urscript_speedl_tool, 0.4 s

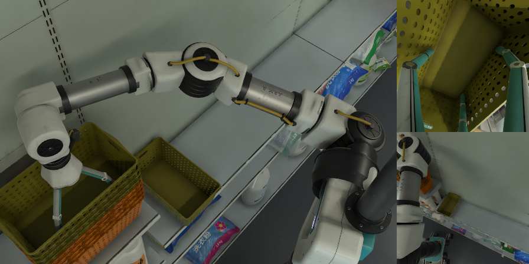R -268 951 448, 1 100 0, 75 -1 -66, 175, tips 0 -89 202, 85 49 199, -84 48 200. Base. Camera 1443, 2 82 57, 100 -2 0

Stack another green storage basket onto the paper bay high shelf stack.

speedl(in_tool([0.000, 0.000, 0.006, 0.00, 0.00, 0.00]), a=5)
rq_move(0)
set_thumb([0.000, 0.000, 0.000])
set_index([-0.002, -0.001, 0.002])
set_middle([0.000, 0.000, 0.000])
set_base([0.000, 0.000, 0.000])
